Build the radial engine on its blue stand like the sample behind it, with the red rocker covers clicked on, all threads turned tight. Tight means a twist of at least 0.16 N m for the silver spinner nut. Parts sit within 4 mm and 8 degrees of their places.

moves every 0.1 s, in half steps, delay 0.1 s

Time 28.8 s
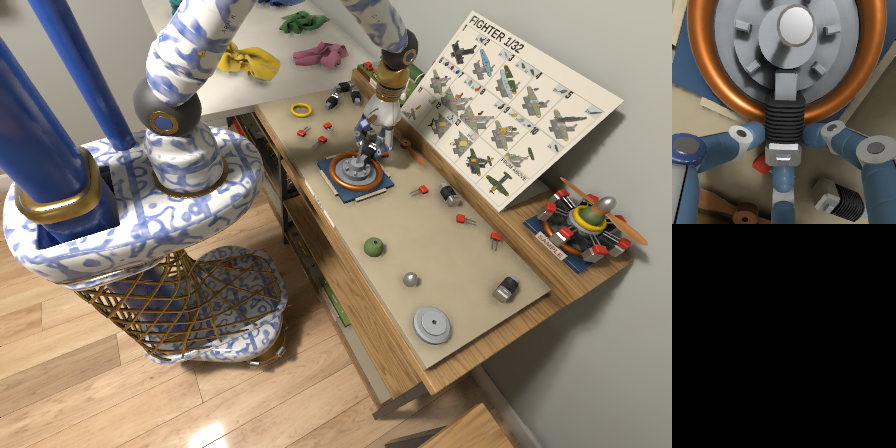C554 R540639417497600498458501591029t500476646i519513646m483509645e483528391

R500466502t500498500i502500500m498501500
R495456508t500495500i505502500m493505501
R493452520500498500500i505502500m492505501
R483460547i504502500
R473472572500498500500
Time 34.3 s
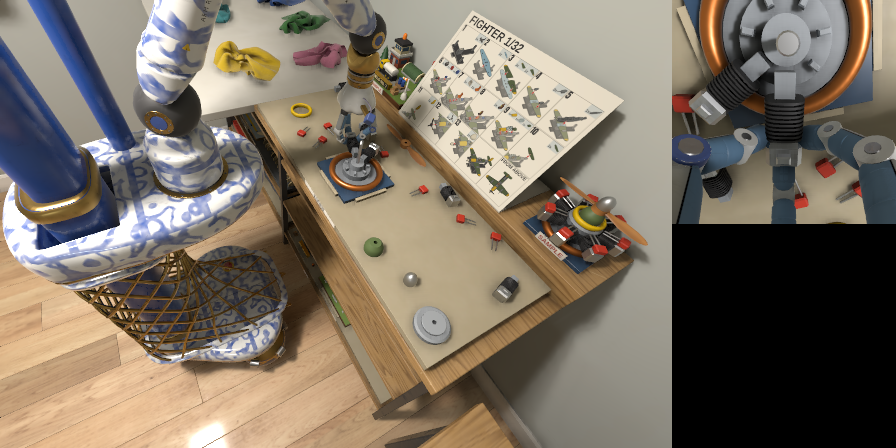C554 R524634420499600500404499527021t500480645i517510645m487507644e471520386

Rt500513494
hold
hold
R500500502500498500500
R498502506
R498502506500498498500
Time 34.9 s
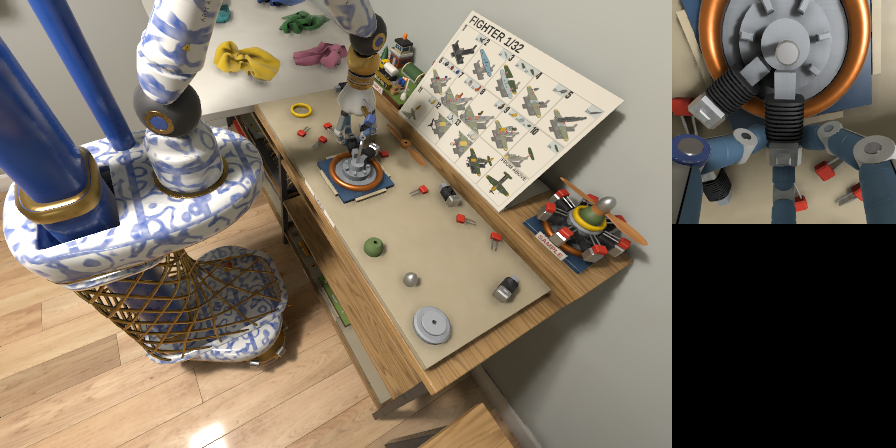C554 R524634420499600500404499527021t500480645i517510645m487507644e471520386

R498502506
R498508502500498500500
R500514500i487488492m509495496
R500514500
R500512500
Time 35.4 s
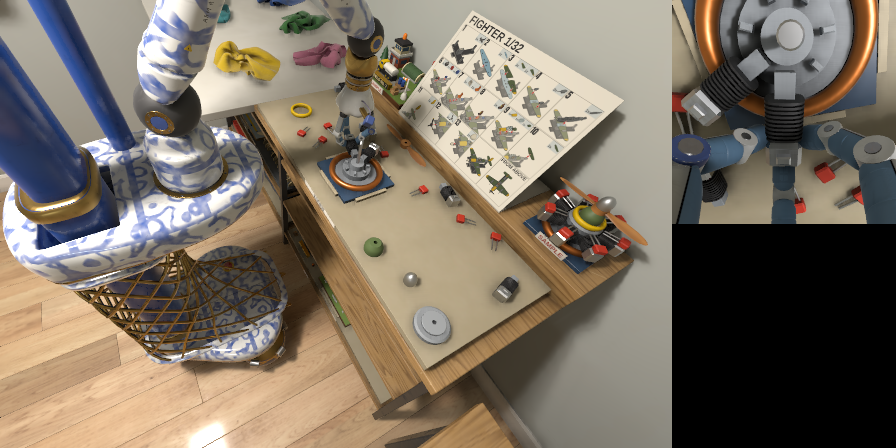C554 R524636421500600500403500525021t500480645i517510645m487507644e472521387

R500512500
R500512500
R500508500
hold
Rt500514493i487486491m511494494
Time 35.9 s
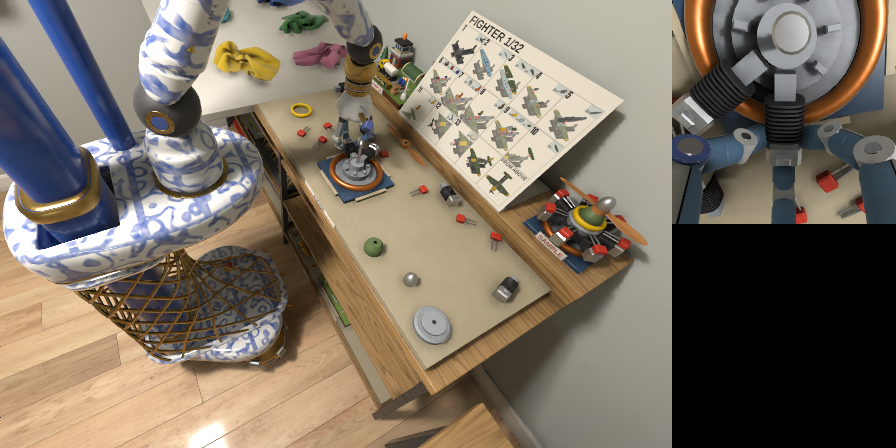C554 R524639421500600500403500525021t500480645i517510645m487507644e474522387

Rt500516492i484485489m513492492
Rt500513494i486489492m511494494
Rt500504498i495496498m504498498
Rt500499500i501500500m499500500
Rt500499500i501500500m499501500
Rt500498500i502501500m498501500
Rm498501500
hold
Rt500499500i501500500
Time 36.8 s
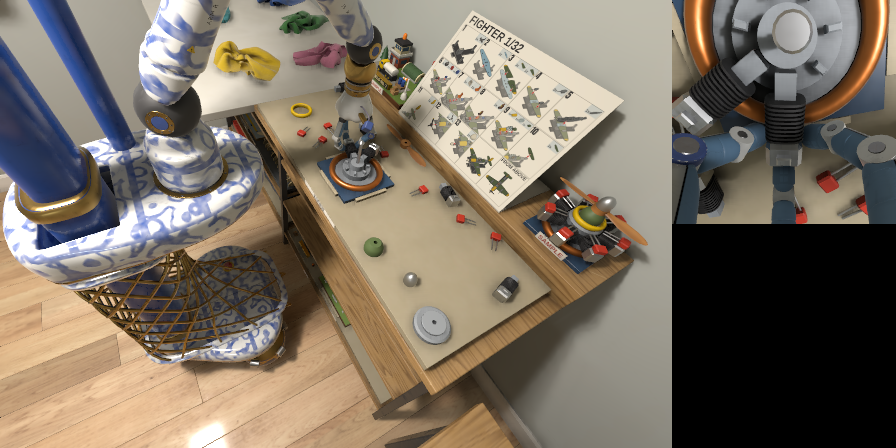C554 R524639421500600500403500525027t500477645i519512645m485509644e474522387

R500496500
R500482500
R502468502t500498500i502501500m498501500
R504458506500504500500t500496501i505502501m493505501
R511458513500514500500t500495501m492505502
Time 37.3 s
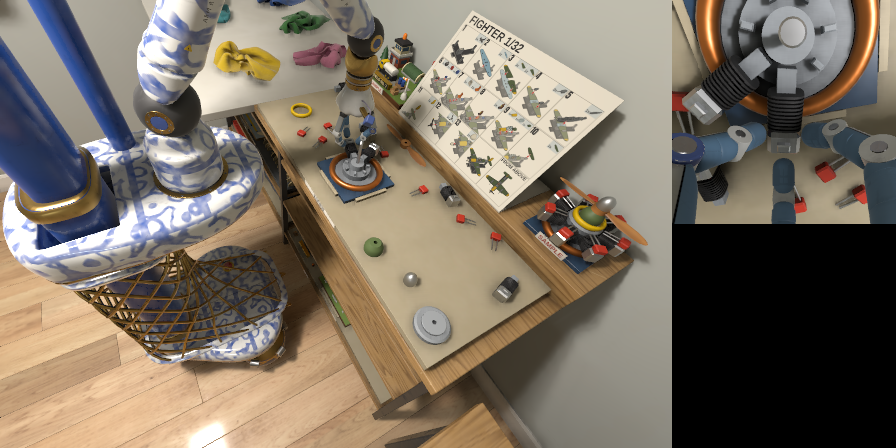C554 R524635421500600500403500526030t500475645i521513645m483510645e472521387

R528468530500532500500m493504502
R541480547500550500500i502501501
R546494553500562502500m498501500
R544504553502566500500
R544516551502564498500t500499500m499501500
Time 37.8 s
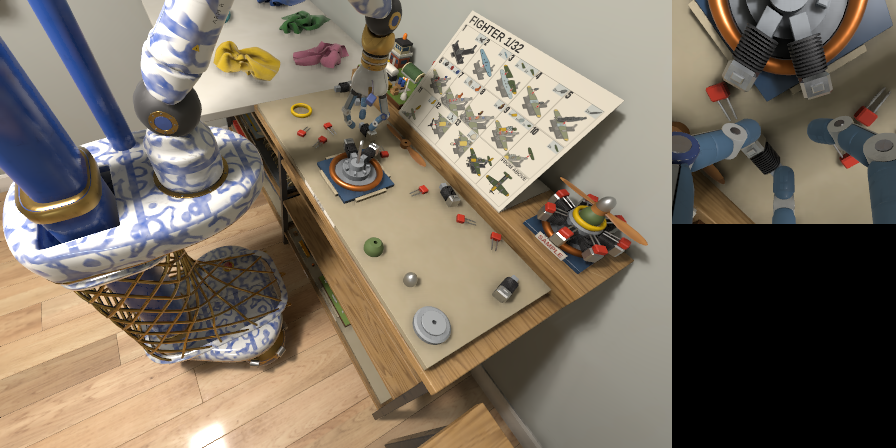C554 R533629432499600500422499563042t500471646i525515647m475514646e475523391

R543526549500560498500
R531530538500542500500
R520528524500522500500
R509516509502510498500
R502506502
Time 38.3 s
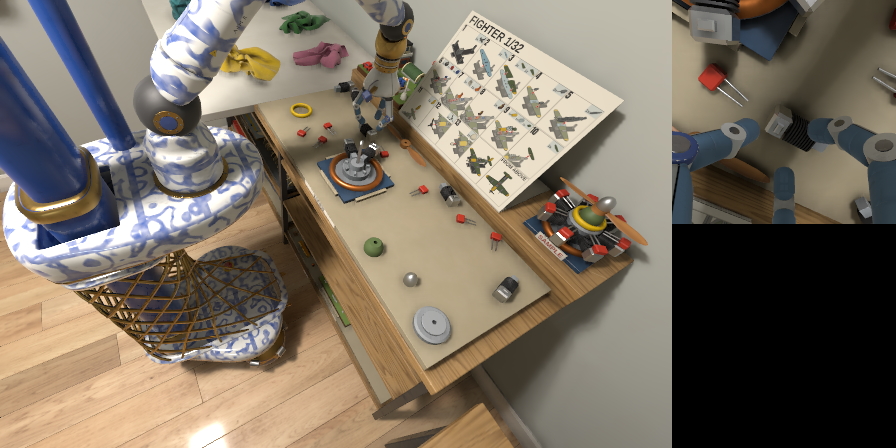C554 R542635442499600500452500588044t500470646i525515647m474515646e485531400

hold
hold
R500512500
R500524500
R500532500
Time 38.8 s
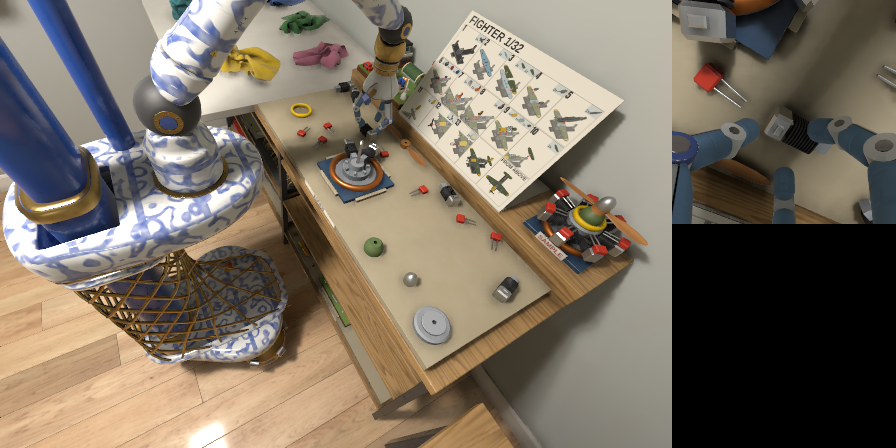C554 R542638442499600501453499588044t500470646i525515647m474515646e486532401

R498534500t500502500i497498500m502499500
R500528500t500504500i495497500m504498500
R500522500
Rt500504500i495497500m504497500
R500502500t500504500i495497500m504497500
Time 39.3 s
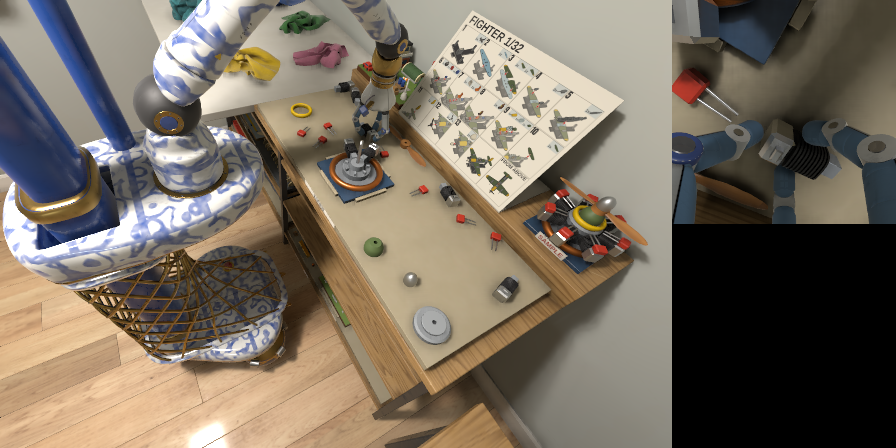C554 R542645442499600500453499588035t500474646i521512647m478513647e489535402

Rt500504501i498499500m504497500
Rt500501501i500500499m500501500
Rt500507497i489494494m511495495
Rt500515493i478488488m521489489
Rt500520489i472484483m527484483
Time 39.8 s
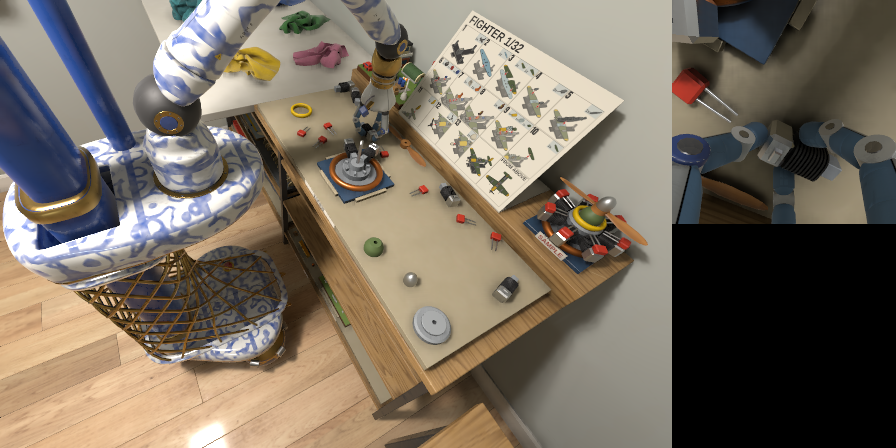C554 R542645442499600501453499588029t500478646i519510646m480512646e489535402

hold
R498496500t500516492i474489485m527487484
R496484500498502500500m525490486
R488468497498506500500t500513493
R467452492500518500500
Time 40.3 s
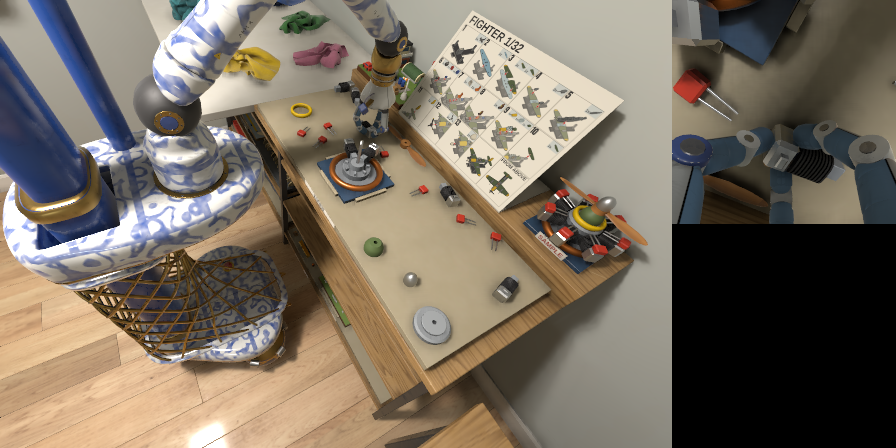C554 R541644442500600500453500588021t500483644i516507645m482508645e488534402

R445444482502532500500
R432444469500548500500
R427448461500560502500i475490485m526491485
R433456451500566502500
R442462444500570502500
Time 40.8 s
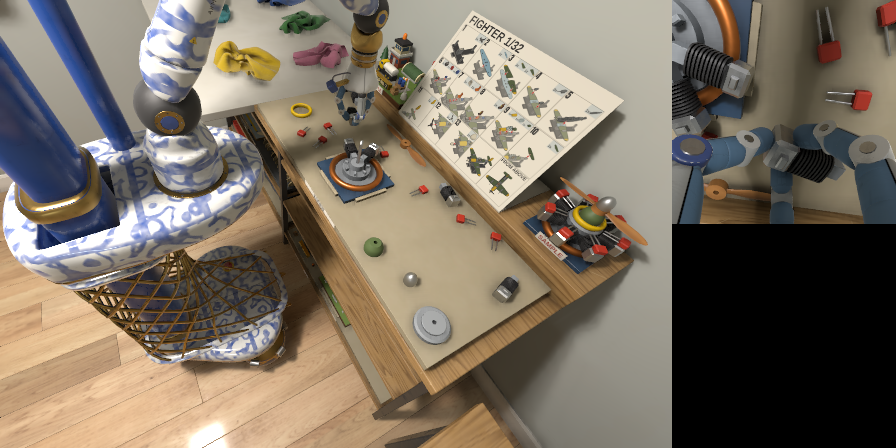C554 R525629434500600500493500600021t500483644i516507645m482508645e471521398

R451470436500572502500t500512494i475491486
R459476429500570502500
R470484422500570502500
R480492416500570502500i474491485m526491485
R489508409500568500500
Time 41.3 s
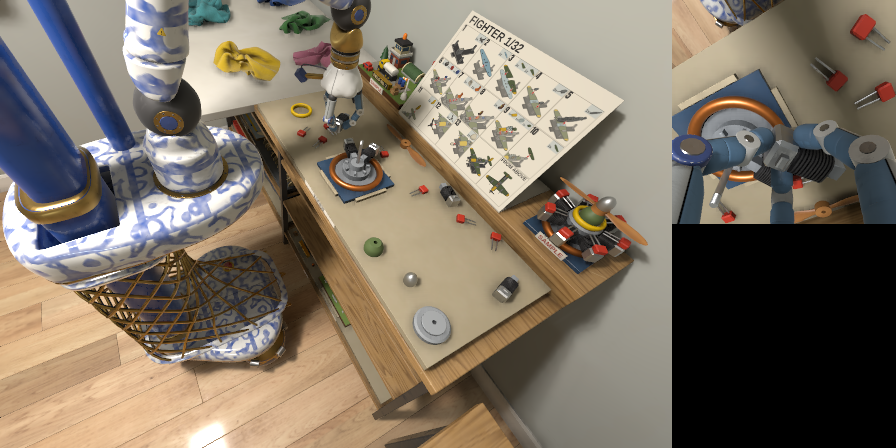C554 R514622415500600501556499583021t500483644i516508645m482508645e453514390

R497522408498562500500
R500536422498550502500
R502546442500534502500
R501542464500520500500
R497530482498510500500i474492485m527492485
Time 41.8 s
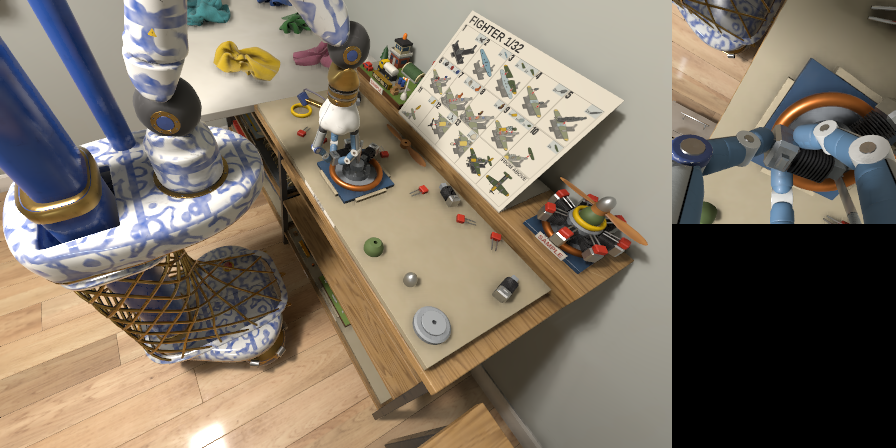C554 R513631395499600501588500548021t500483644i516508645m482508645e453514386

R498516494498504500500
hold
R500498500
Rt500511495
hold
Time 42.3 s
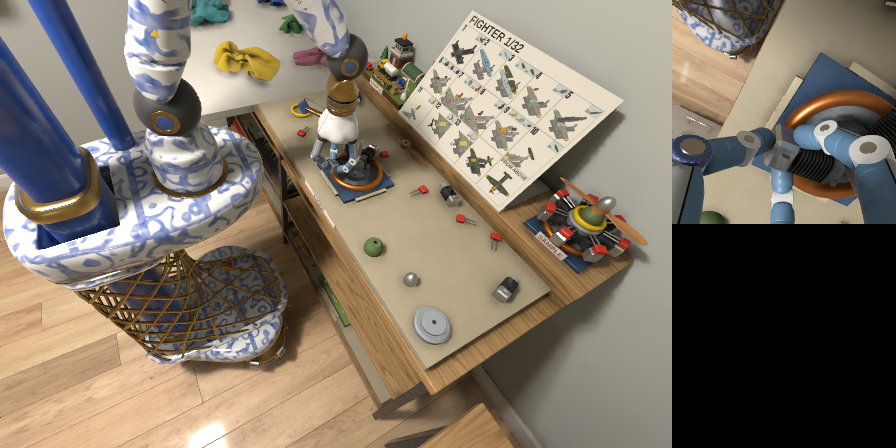C554 R513634393499600500589500545021t500483643i516508645m482509645e455514387

R500500500
R498500500500500498500
R496500498502502494500
R494502498505504492500t500510495i473493485m527493485
R494502498505506490500
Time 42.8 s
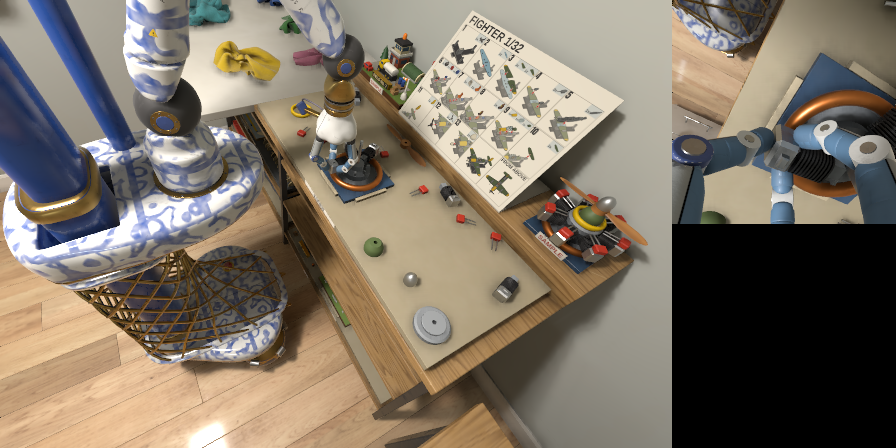C554 R512634393502600501589497545021t500483644i516508645m482509645e454514386

R496506500505504492500
R498514500
R498518500
R500516500
R500514500t500509496
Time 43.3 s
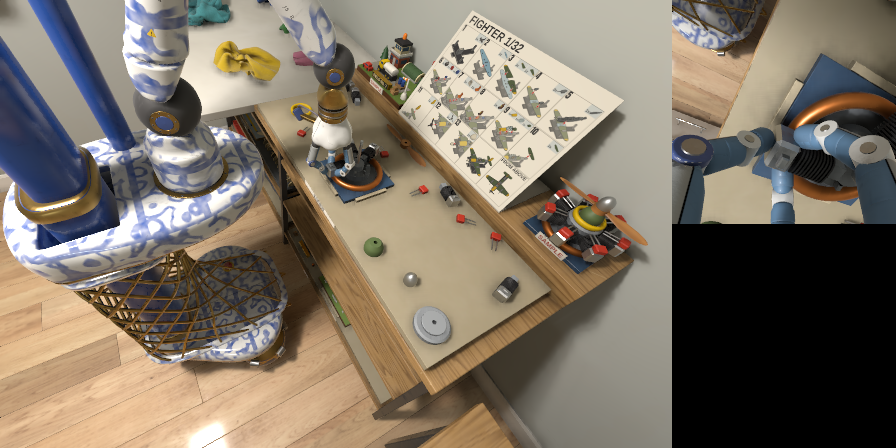C554 R512637393506600504590493543021t500483644i516508645m482509645e453514386

R502514500
R500510500
Ri473494485
hold
hold
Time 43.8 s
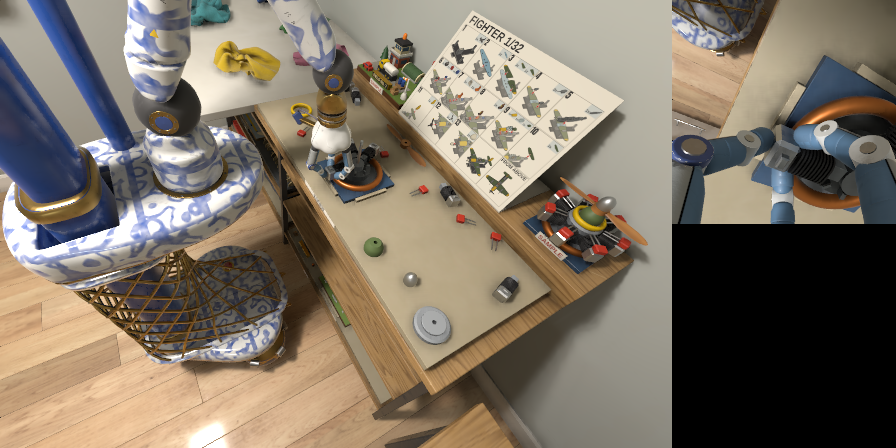C554 R512639393507600504590492542021t500483644i516508645m482509645e456514386

Rt500504498i486495494m514495494
Rt500499500i499500500m501500500
Ri501500500m499501500
Rt500499500i501501500m499501500
Rt500498500i501502500m499502500
hold
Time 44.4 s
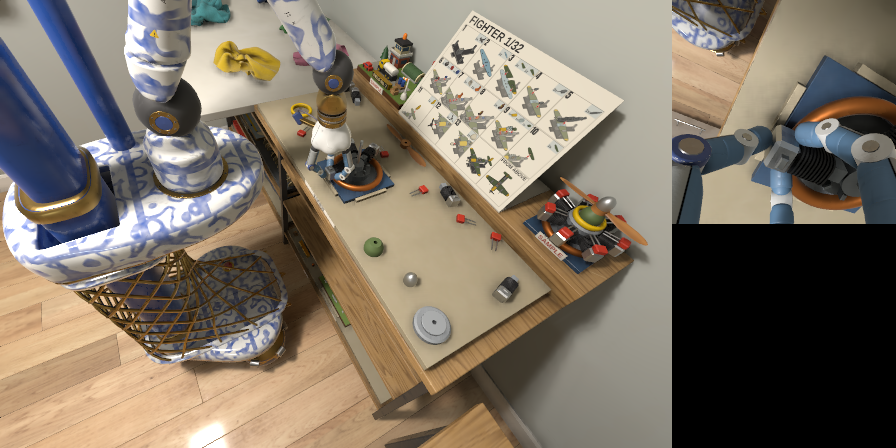C554 R512640393507600504590492542025t500481644i519508645m480509645e456514386

R502492500t500499500
R502474500
R500456504t500501502i497501501m499503501
R501444512t500505502
R506446532t500501502i497499501
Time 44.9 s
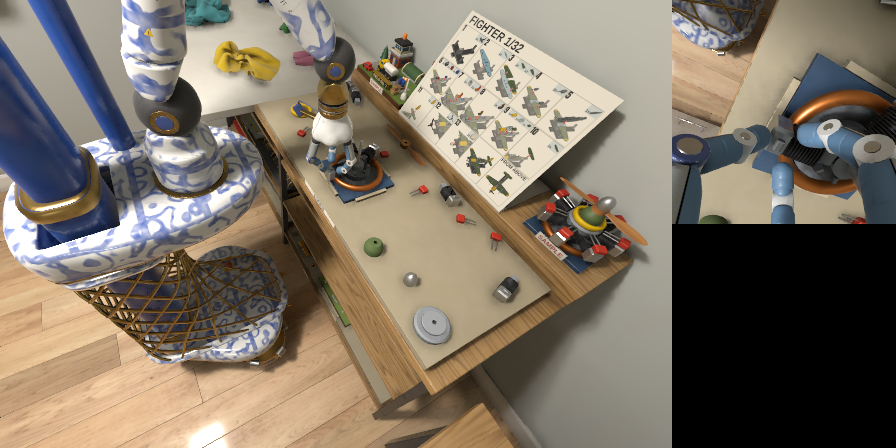C554 R512635393507600504590492542028t500480645i519510646m479511646e451513386

R510456561500500502500t500504500i496498500
R514466583t500502499i497498499m503498499
R517476595500500502500t500509496i489494494m511493495
R519486600500498502500t500501500i498499500m503498500
R519492602500498502500m501499502
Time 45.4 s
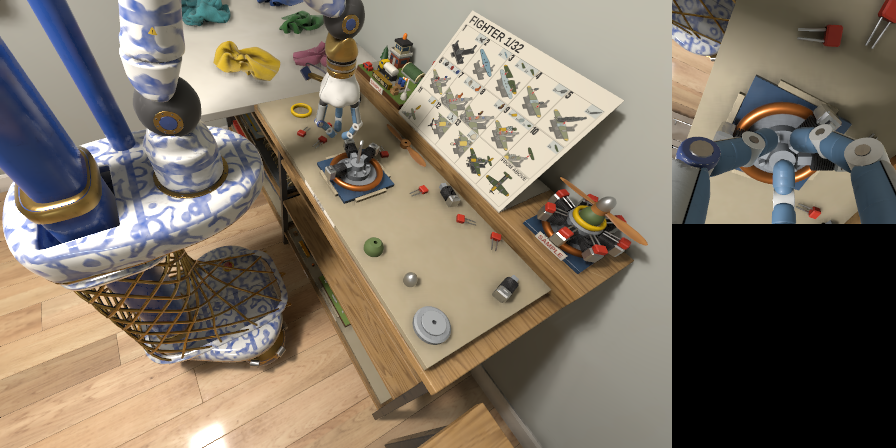C554 R515623413505600503590494543012t500488644i510506644m484509644e449513388

R517496601m499501503
R517500601500498502500t500499501m502499501
R519502602t500499500
R519504602t500507497i490494495m510494495
R517504599500500502500t500500501i501500500m502499500
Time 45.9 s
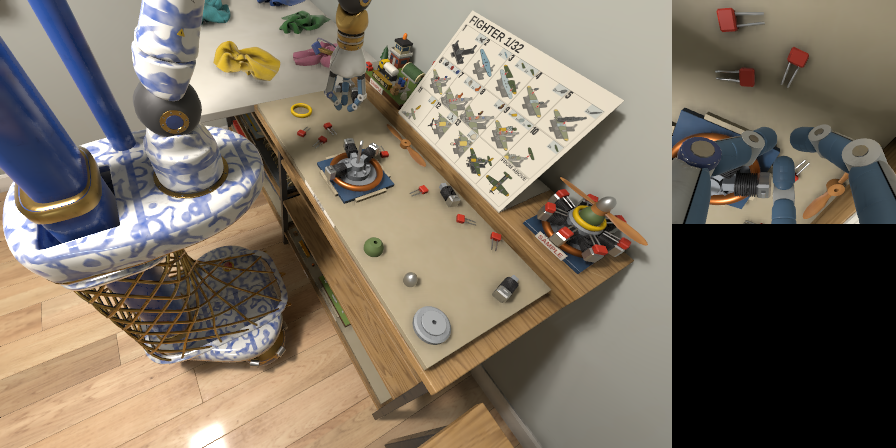C554 R520623441503600501590497544015t500485646i512507646m485509647e460517398

R517506599t500502499i496498498m504498498
R519510602500498500500t500497501i505503502m498501502
R517512599500498500500t500498501
R517514599502498502500i504502502
R519516600
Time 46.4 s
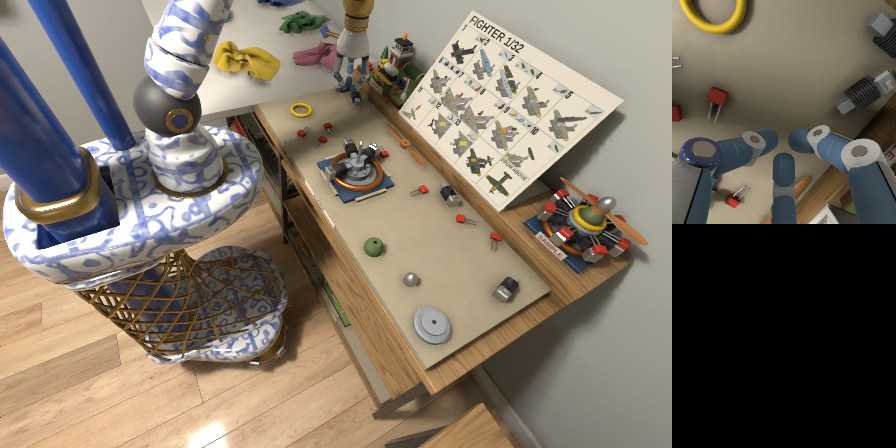C554 R524625469501600500589499545012t500486646i512507646m487507646e472527413

R519518600
R517522597500498500500
R517526594
R516528585
R513526567502500500500
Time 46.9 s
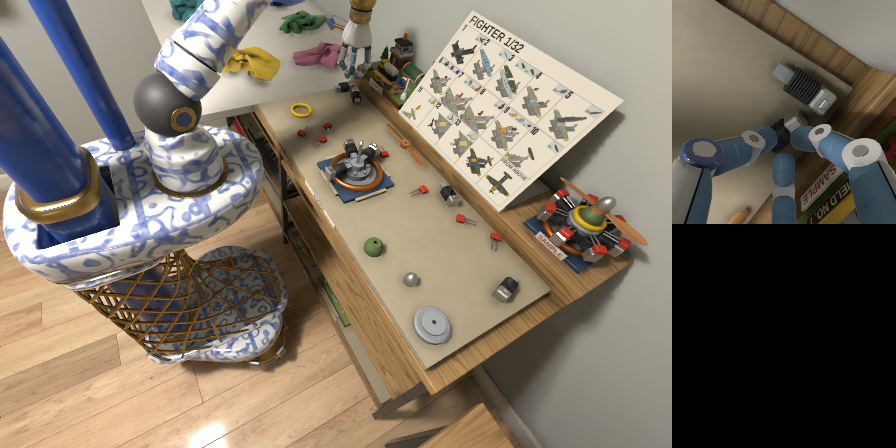C554 R529631496499600499589501546014t500485647i513507647m487507646e481545432

R511524547
R506516527
R501506510
hold
hold
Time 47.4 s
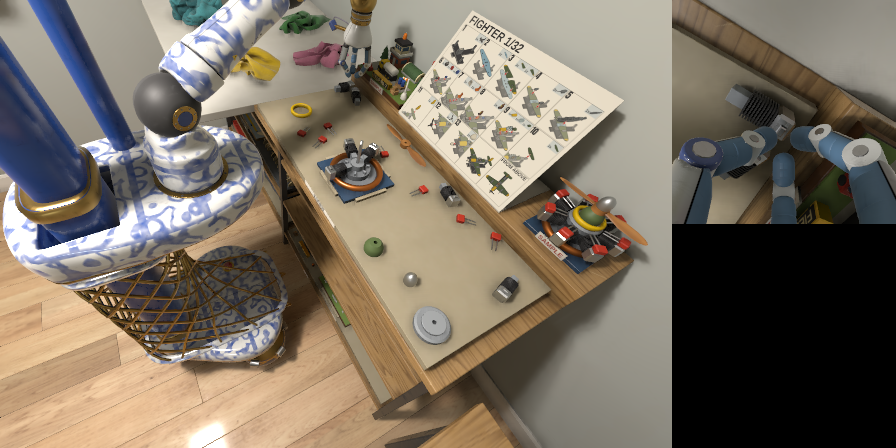C554 R530635505499600500589501546014t500485647i513507647m487507646e484559440

hold
hold
R502514498t500505500i496498500m504498500
R502526498
R500526500t500505500i495498500m504498500
R498518500t500505500i495497500m504498500
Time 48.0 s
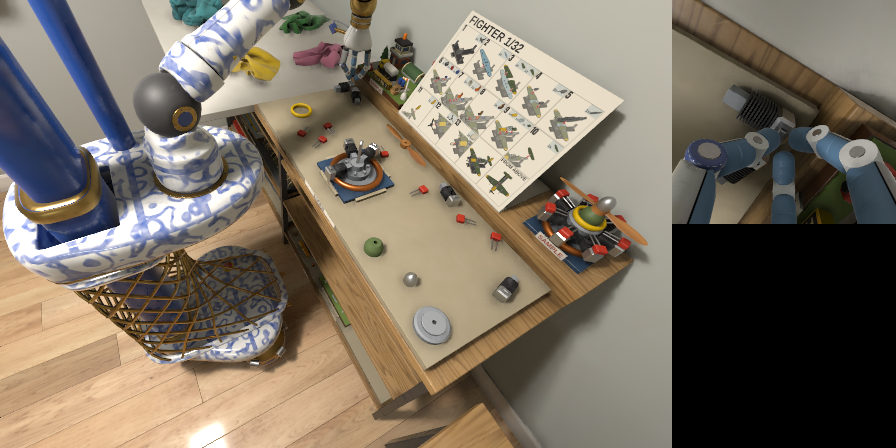C554 R531637505499600500589501546010t500487647i512506647m489506647e484559440

R494510498t500505500i496497500m504498500
R492504495t500499500i496497500m501500500
R486506493t500505497i493495495m507495495
R483506491m507494495
R481506489t500507497i493495496m508494496
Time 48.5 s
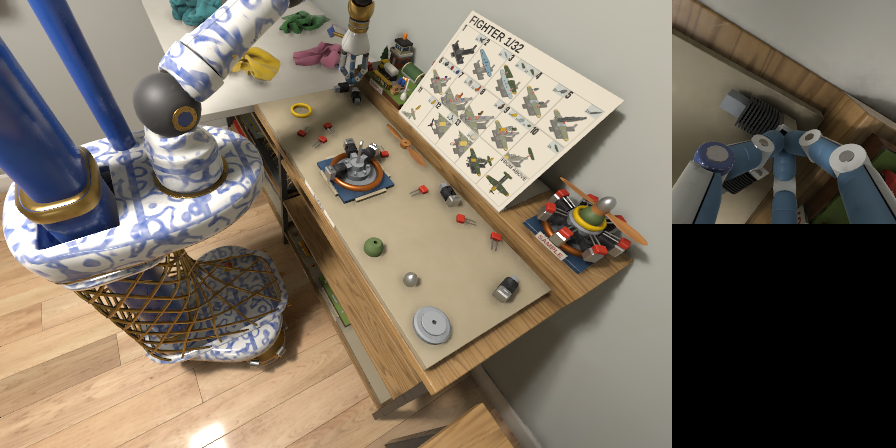C554 R529640504500600500589500546001t500492647i506504647m492505647e483557440

R481504491i494496497
R484504493
R488504495i493496496m507494496
R494500498
R496496500t500504499i495497497m505496497
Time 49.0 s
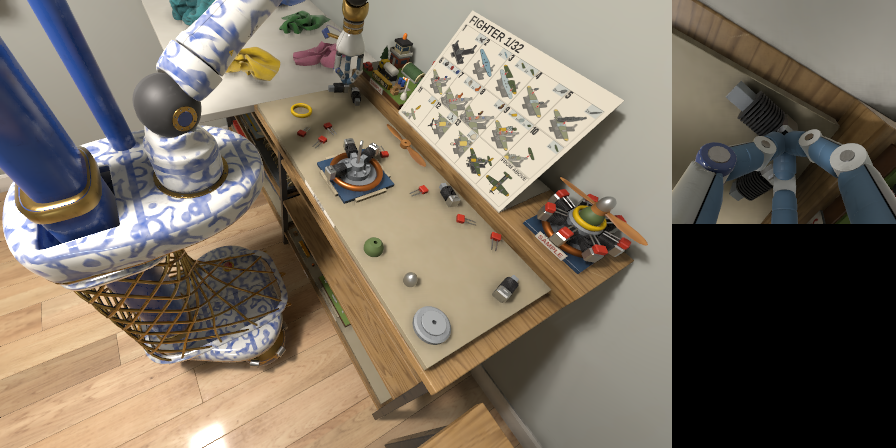C554 R525640502500600500589500546000t500494646i506504647m493505647e481553438

R498492500t500501499i498499499m502499499
R498488500500496500500t500497500i503501500m498502500
R498488498500474500500t500491500i507504500m493505500
R498494498498448500500t500486500i511506500m488507500
R498496498498438500500t500483500i515508500m485509500
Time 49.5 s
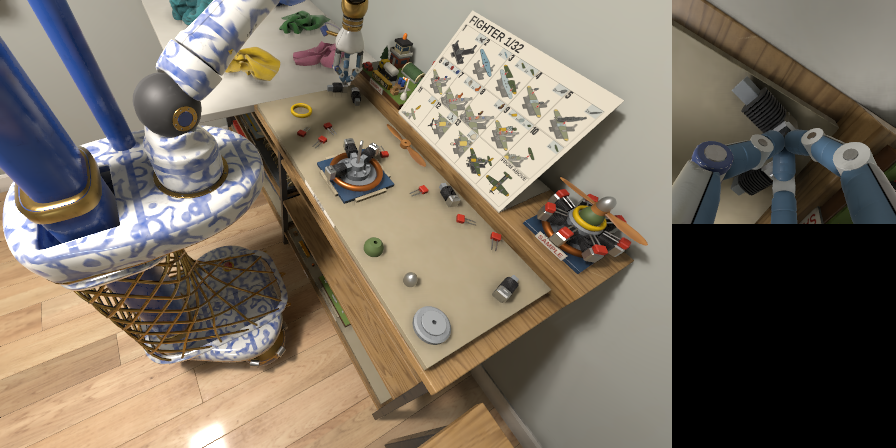C554 R524638502499600500585500553005t500490646i509505647m491505646e481552437

R498498500500436500500t500485500i514508500m486508500
R496498498500436500500m491505500
R496498498500436500500
R496496500500436500500
R498496498500440500500
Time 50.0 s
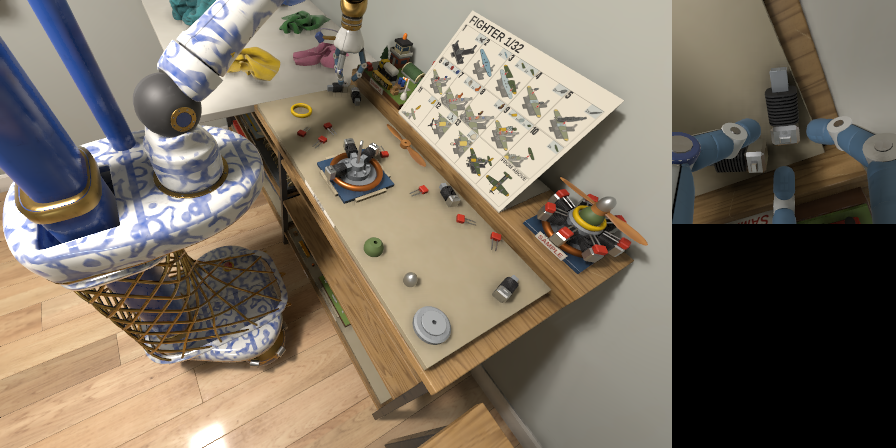C554 R524637501500600500539500592043t500471647i525515647m475515646e483551435

R500498498500464500500
hold
hold
R498506500500512500500
R498510500500522500500
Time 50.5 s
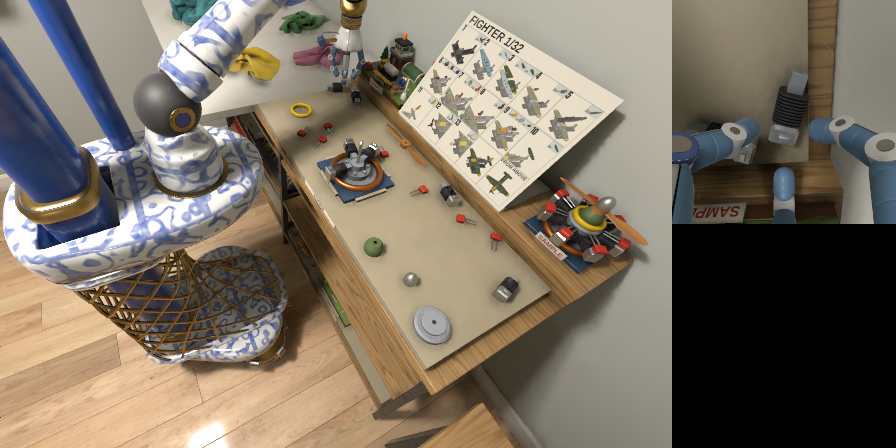C554 R524637501500600500512500599044t500470647i526515647m474515646e484551434

R498512502500526502500
R498512500500526502500
R500518500500520500500
R500524500500510500500t500503500i498499500m502499500
R500524500t500505500i496498500m504498500
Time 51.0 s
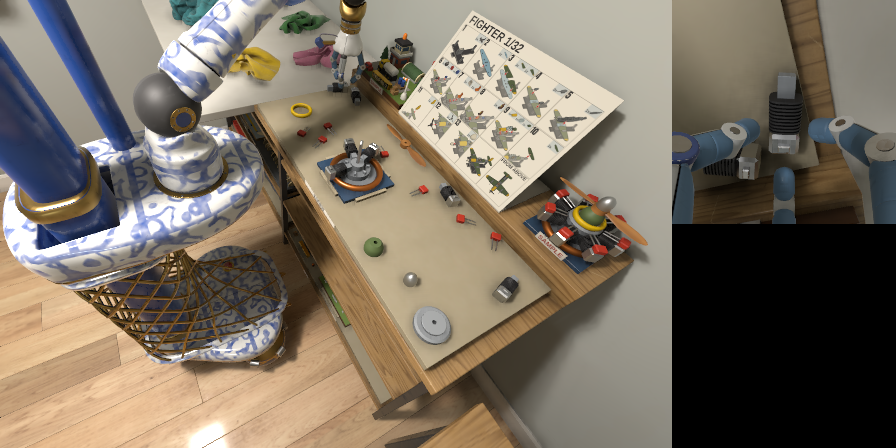C554 R523641501499600500533500595044t500470647i526515647m474515646e484552435

R500520500t500505500
R500512498t500505500i496497500m504498500
Rt500505500i496497500m504497500
Rt500505500i496497500
Rt500499500i501500500m504497500
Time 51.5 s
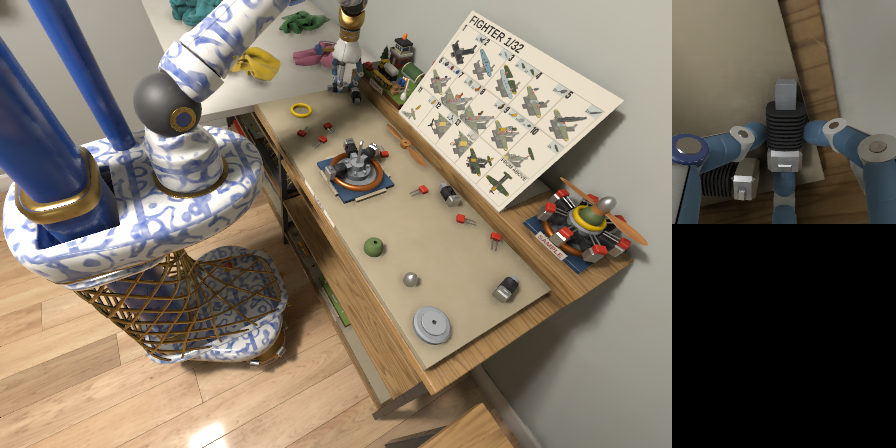C554 R523645501499600500534501594034t500476647i522513647m478513646e485554436

Rt500505498i493496497m506496498
Rt500514494i482490491m516491492
Rt500520490i476486486m521488487
Rt500516493i482488490m516491491
R500496500
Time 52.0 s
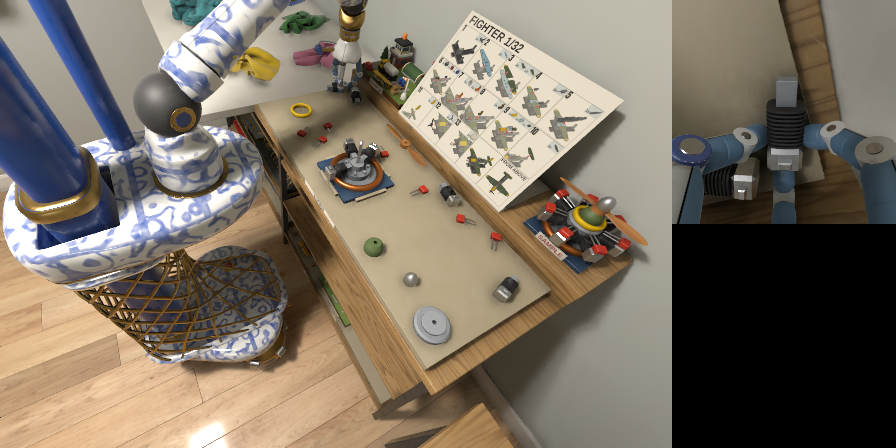C554 R523645501499600500534500594026t500479646i519513646m483510645e485554436

R500476500i483487490
R498452498
R496426494500502500500
R495408488i484486490m515492492
R492400477500502500500t500516492i483485489m516491491
